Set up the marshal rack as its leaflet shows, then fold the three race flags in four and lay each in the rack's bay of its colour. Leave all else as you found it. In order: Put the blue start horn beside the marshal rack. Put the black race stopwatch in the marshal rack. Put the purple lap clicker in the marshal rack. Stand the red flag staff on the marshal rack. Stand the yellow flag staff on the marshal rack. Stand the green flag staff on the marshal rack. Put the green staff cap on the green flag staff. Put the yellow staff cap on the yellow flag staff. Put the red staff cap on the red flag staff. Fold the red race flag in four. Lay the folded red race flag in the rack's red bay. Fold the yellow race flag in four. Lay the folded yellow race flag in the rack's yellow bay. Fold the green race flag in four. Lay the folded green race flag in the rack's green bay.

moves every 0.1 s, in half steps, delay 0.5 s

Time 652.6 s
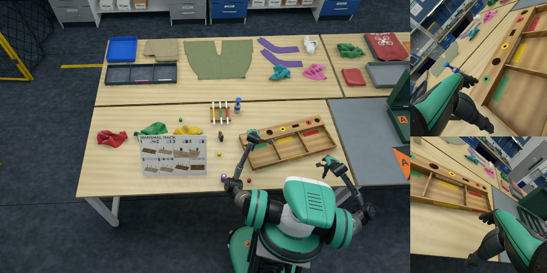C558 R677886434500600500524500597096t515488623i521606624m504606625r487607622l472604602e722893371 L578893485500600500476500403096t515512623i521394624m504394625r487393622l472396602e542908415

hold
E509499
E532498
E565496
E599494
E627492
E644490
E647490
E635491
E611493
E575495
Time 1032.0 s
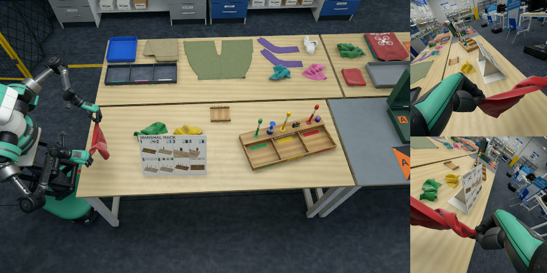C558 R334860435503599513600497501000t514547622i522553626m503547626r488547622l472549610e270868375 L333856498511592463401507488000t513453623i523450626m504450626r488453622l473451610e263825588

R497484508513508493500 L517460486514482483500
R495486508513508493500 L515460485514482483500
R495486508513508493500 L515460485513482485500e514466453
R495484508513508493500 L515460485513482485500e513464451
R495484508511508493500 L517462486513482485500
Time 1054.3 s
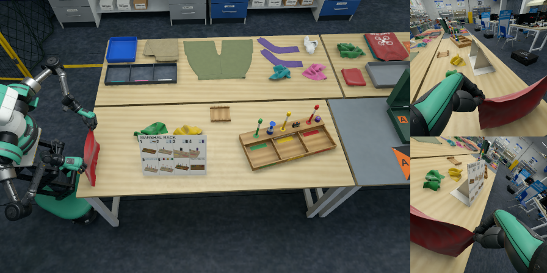C558 R323872430504600509600495505000t516544625i522551626m507550626r488547621l472549610e253870365 L319876498506584446400504496000t513453623i522450626m503450627r488453622l473451610e250837599

R536528503 L536528503
R536538503 L534536501e517506488
R536536503 L536536501
R536538501 L536536503
R536538501 L536538505500500500500
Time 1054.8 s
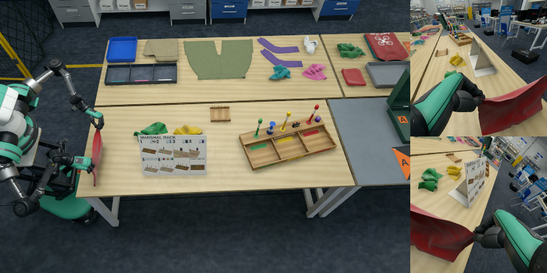C558 R333872430500600508600500505000t516543625i522551626m507550626r488547621l472549610e262871370 L330876499503584445400500495000t513453623i522450626m503450627r488453622l473451610e255837595

R538538502 L536536503
R538536502 L536536501
R538536502 L536536499
R536536503 L536538499
R536536501 L536538499
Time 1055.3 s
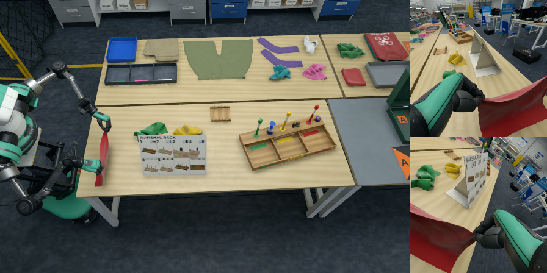C558 R343881431500600508600500505000t516543625i522551626m507549626r488547621l472549610e264873373 L339885499502584445400500495000t513453623i522450626m503450627r488453622l473451610e260839592

R534536501 L536538499
R536536501 L536538501
R536536503 L536536503e518510478
R536536503 L536536505e518508476
R530532503 L536530505
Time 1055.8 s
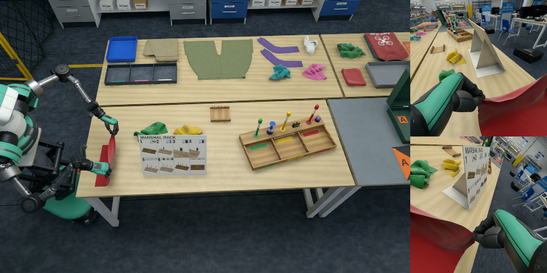C558 R352891431499600508600500505000t516543625i522551626m507548625r488547621l472549610e266876377 L348895499502584445400500496000t513453623i522450626m503450627r488453622l473451610e265843587

R518522502 L522520502
R508508501
L500500502
hold
hold
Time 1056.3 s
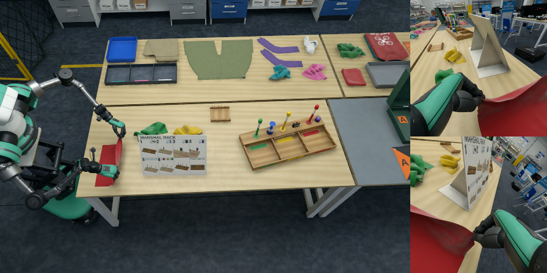C558 R361900432499600508600500505000t516544625i522551626m507548625r488547621l472549610e268878382 L358905500502584445400500496000t513453623i522450626m503450627r488453622l473451610e270846582

hold
hold
hold
hold
hold
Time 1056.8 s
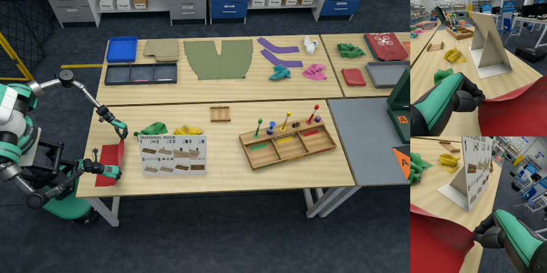C558 R363902432500600508600500505000t516544625i522551626m507548625r488547621l472549610e269879384 L360906500503584445400500495000t513453623i522450626m503450627r488453622l473451610e271847580

hold
hold
R496500498 L498500500
R484502497500500496500 L484500499501500494500
R468504495501500490500 L470502497501500490500
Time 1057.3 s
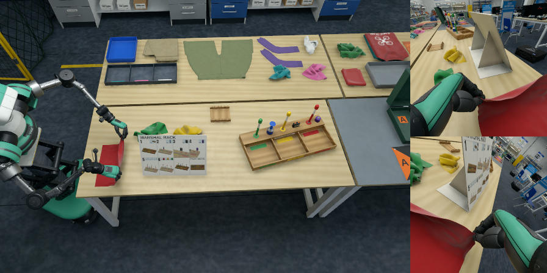C558 R363902432500600508600500505000t516544625i522551626m507548625r488547621l472549610e269879384 L360906500503584445400500495000t513453623i522450626m503450627r488453622l473451610e271848580

R458504494501500486500 L460502496499500488500
R455504492501500486500 L458502496499500486500
R456506494501500488500 L458506496501500486500
R458506494501500488500 L460508496501500486500
R458514494501500484500 L462512496499500486500
R456520494502500482500 L464518499500500482500
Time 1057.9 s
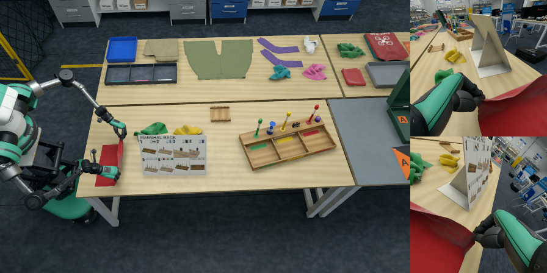C558 R360903431503600508600497505000t516544625i522551626m507548625r488547621l472549610e266880381 L357907500505584446400503495000t513453623i522450626m503450627r488453622l473451610e269848582

R456524494502500482500 L464522499500500480500
R458524494502500480500 L464522501500500480500
R458526496502500480500 L464522499500500480500e467536511
R460528496500500480500 L466524499502500480500e467534509
R462528498500500482500e447498487 L468524497502502480500e465540505
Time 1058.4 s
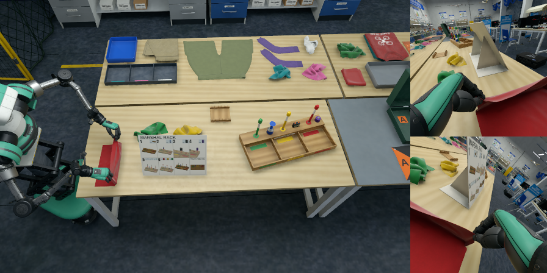C558 R350905430516598509599484505000t516544625i522551626m507548625r488547621l472549610e253880372 L348908499516583446401516495000t513453623i522450625m503450627r488453622l473451610e261855588

R466526497502500480500 L470522499500500480500e462542502
R468528499502500480500 L470524499500500480500e462542500
R468530499502500480500 L470524497500500480500
R468528497500500480500 L472526497500500480500
R470526495500500482500 L472526497500500480500
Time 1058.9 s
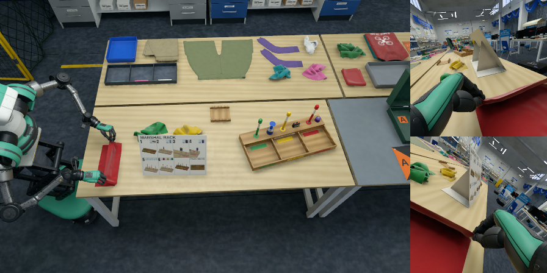C558 R340911428532594510594467505000t516544625i522551626m507548625r488547621l472549610e237880365 L339914499530579447406533495000t513453623i522450625m503450627r488453622l473451610e253865591

R476524498501500484500 L478522498501500484500
R484520499501500488500 L486516499501500488500
R488518499501500490500 L492512499501500490500
R488516499501500490500 L492514499501500490500
R486516501501500490500 L490514501501500490500
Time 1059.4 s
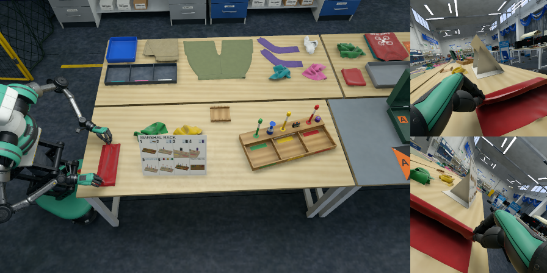C558 R332918428548587511587451504000t516544625i522551626m506548625r488547621l472549610e222883366 L332920499543573447413548496000t513453623i522450625m503450627r488453622l473451610e243875591

R488514499501500490500 L490512499499500490500
R492510499 L494506499
hold
L500500500
hold
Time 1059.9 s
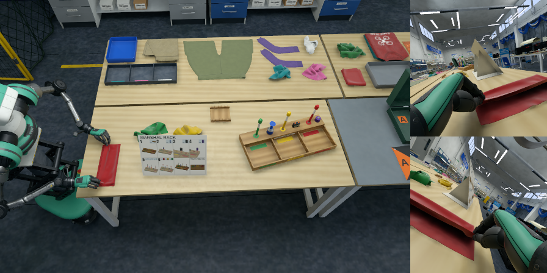C558 R328923428557581512581442504000t516544625i522551626m506548625r488547621l472549610e210889373 L329924498551568448418558496000t513453623i522451625m503450627r488453622l473451610e238881589

hold
hold
L500500500
hold
hold
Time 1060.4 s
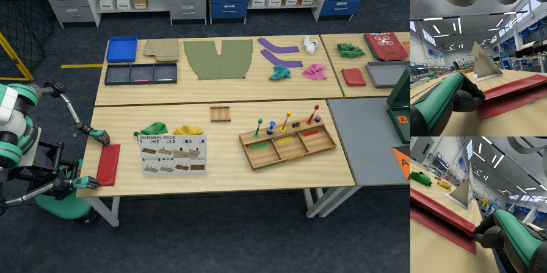C558 R326925427561579512579439504000t516544625i522551626m507548626r488547621l472549610e205891377 L327925498554566447421561496000t513453623i522450625m503450627r488453622l473451610e236883588

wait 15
R494504499 L494502499
R488506499 L490502499
R486506499 L488504499
R486504499 L488502499
R488504499 L490504499
R490504499 L492504499
R492504499 L494504499
R492504499 L494502499
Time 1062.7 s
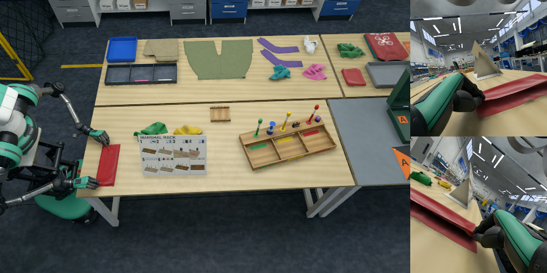C558 R325925427561579512579439504000t516544624i522551626m507548626r488547621l472549610e204891378 L326926498554566448421561496000t513453623i522450625m503450627r488453622l473451610e235883588

Re496498500 L496502500
Lt506471485i496519491m501512493r501505498
Lt505478490i497515494m501509495r501504498
Lt504485494i497511496m500508496r501503498
L500502500500500500500t503491497i498508497m497508496r500501499
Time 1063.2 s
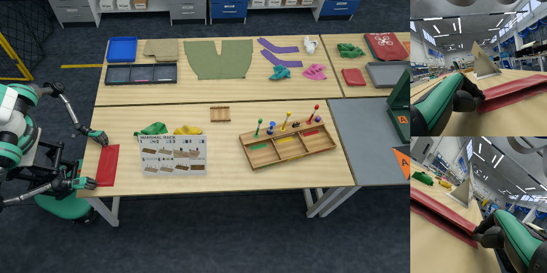C558 R322926427561579512579439504000t516544624i522551626m507548626r488547621l472549610e201891379 L324927498554566448421561496000t513453623i522450625m503450627r488453622l473451610e234884588

Lt504494499i499506498m500507497r500499500
hold
Rt504536479 L500500500
R502496500t502526486i497484493m498493495r500503500l500503500 L502498500t504498499i499504499m501504497r500497500l499497500
R504494500t500511495i498492497m498499498r500504500l500504500 L504496498t504500500i500502499m501503497l499496500
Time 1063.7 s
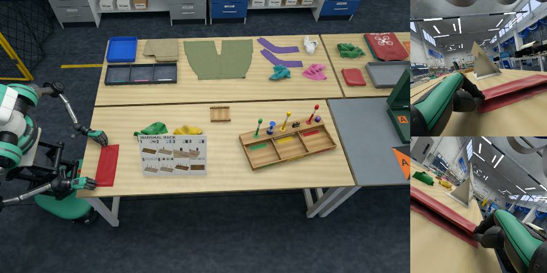C558 R322927427561579512579438504000t516544624i522551626m507548626r488547621l472549610e200891379 L324927498554566448421562496000t511454624i521450626m504448628r488454621l473451610e234884589

R504494500t499493500i498504499m499509500r500511501l500509500 L504494498t504508500i500494499m501494498r500490500l500492500
Rt498497501i495502500m500505502r500503500l500503500 L502494500t504503500i500497500m501501497r500496501l500497500
R502498500t499490501i497507499m500511502r500506500l500505500 Lt505508500i500492499m501497497r500493501l499493500
R500496500i498503499m499505501r500502500 L498496502t503504500i500496499m500500499r500498500l500497500
R494496497t500491500i499508499m500508500r500508500l500506500 L492496503t501508500i500493500m500493500r500493500l500493500
R486498495t500498500i500501500m500501500r500502500l500503500 L484498504t499503500i500497501m500496501r500496500l501496500
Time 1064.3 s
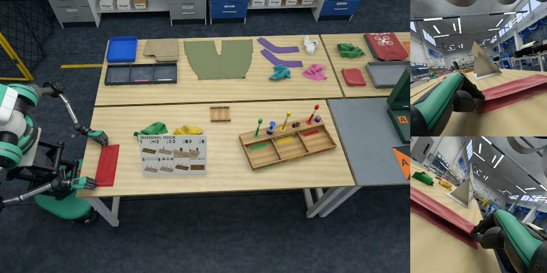C558 R322926427561579512579439504000t516545624i525552626m504547624r488550621l473552609e201891379 L324927498554566448421562496000t511456624i521450626m503446628r488450621l472448609e234884589

R480498494t501496500i501505501m500505500r500506500l500507500 L477498506t499505501i500495501m500494501r500494500l500494500
R480498494t500498500i501502501m500502500r500503500l500504500 L475498506t499503500e491488511
R481498492t500497500i500503500m500503500r500504500l500505500 L475498506t500503500m500497500r500497500l500497500
R483498492t500499500r500501500l500501500 L476496504t500501500
R481492490500500502500t500498500i500502500m500502500r500502500l500502500 L475490506500500502500t500501500i500499500m500499500r500499500l500499500
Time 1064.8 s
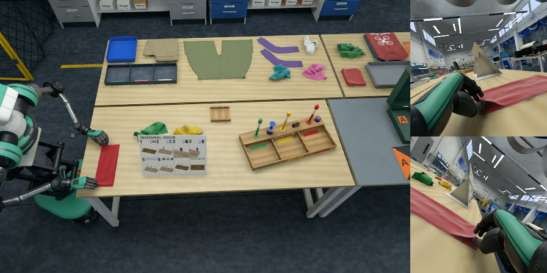C558 R322925427561579512579439504011t515534625i520560625m504560626r488559622l472560609e201890378 L323926498554566448421562496009t516465624i521441625m504442625r488441622l472440610e233883589

R481480488500502504500 L475484510500500504500t500501500i500498500m500498500r500499500l500499500
R481476484500500504500e495464467 L475478512500500504500t500501500
R483478486500500504500 L475480512500500504500i500499500m500499500
R489486491 L483486506
L494494503500500502500
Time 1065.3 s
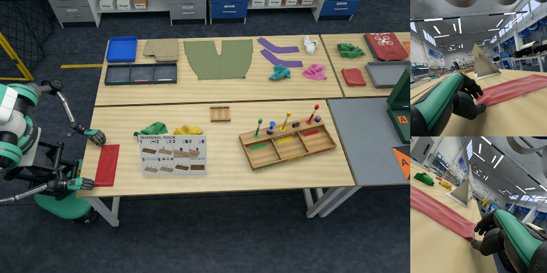C558 R317925425561579512579439504017t515531625i521563625m504563626r488563622l472565609e195888379 L317925500554566448421561496018t515469624i521437626m504437625r488436622l472435610e230881592

hold
L502500500
hold
hold
R506490505503498506500t500498500i500501500m500501500r500501500l500502500 L504490502501498506500t500502500i500499500m500499500r500498500l500498500
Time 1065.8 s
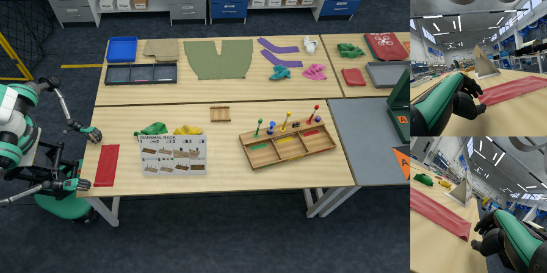C558 R313920422558580512581441504019t515530625i521564626m504564626r488565622l472567610e193881373 L311921502552567448419559496020t515470624i521435626m504435625r488436622l472434610e227876596

R511480511507496515500 L506480505505498514500i500498500m500498500l500497500
R515474515508494519500t500498500i500502500m500503500r500502500l500502500 L510474505504498516500t500503500r500497500
R514476517508494519500m500502500 L508476503504498518500i500498500m500498500
R512478517508494519500t500498500i500503500m500503500r500503500l500502500 L508478503504496518500t500502500i500498500m500498500r500498500l500498500
R510476517508494517500i500502500m500501500r500501500 L508476505506496519500
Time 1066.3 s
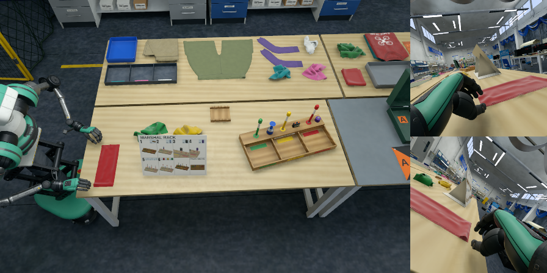C558 R313920422558581512581441504020t515530625i521564626m504564626r488565622l472567610e193881373 L312921502552568448419559496020t515470624i521435626m504435625r488436622l472434610e227876596

R510476517508494517500t500497500i500503500m500502500r500503500l500503500 L508476505504498516500t500502500i500498500m500498500r500498500l500498500
R514476517508496519500t500499500i500501500r500501500l500501500 L508476505504498516500l500498500
R521478532510496521500t500497500i500503500m500503500r500503500l500503500 L513478509504498518500t500503500i500497500m500497500r500497500l500497500
R526480545510498521500t501499500i500501500m500501500r500501500l500501500e583480492 L521480512504500522500i500498500m500498500r500498500l500498500
R525482551508498521500t501496500i500504500m500504500r500504500l500504500e574510507 L527482517502500522500t500504500i500496500m500496500r500496500l500497500
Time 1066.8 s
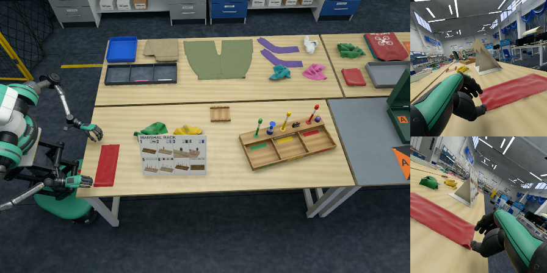C558 R316915426544587521589454504025t515527625i521567626m504567626r488568622l472569609e208871361 L313916503542577452411546496026t515474624i521433626m504432625r488432622l472430610e230871598

R523482554510498521500t500498500i500501500m500501500r500501500l500501500 L527480517502500522500t500502500i500499500m500499500r500499500
R523482554510498521500t500495500i500504500m500504500r500504500l500504500 L525482516502498522500t500504500i500496500m500496500r500496500l500496500
R525478555510498521500t500499500i500501500m500501500r500501500l500501500 L527480515502498522500t501502500i500499500m500499500r500499500l500498500
R527480555510496523500t500495500i500504500m500505500r500505500l500505500 L527482515502500522500t501504500i500496500m500496500r500496500l500496500
R527482555510496521500t500499500i500501500m500501500r500501500l500501500 L527482517502500522500t500502500i500499500m500499500r500499500l501499500
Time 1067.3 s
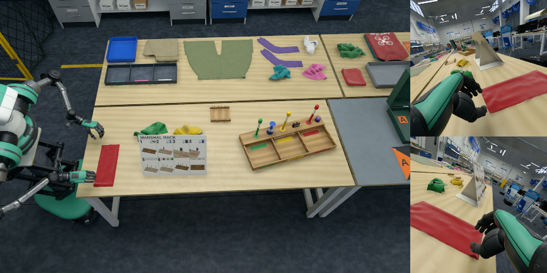C558 R320910434528591529595470504031t515524625i521570626m504570626r488570622l472572610e226862355 L316911506529585455405530496033t515477624i521429626m504429625r488429622l472427610e235865599

R527480555510498521500t500495500i500505500m500505500r500505500l500505500 L527480517502500522500t500504500i500496500m500496500r500496500l501496500
R524480548510498521500 L525482514502500520500
R515486532 L517486510501500512500
Rm500501499
R500498502500500500500 Lt500501500
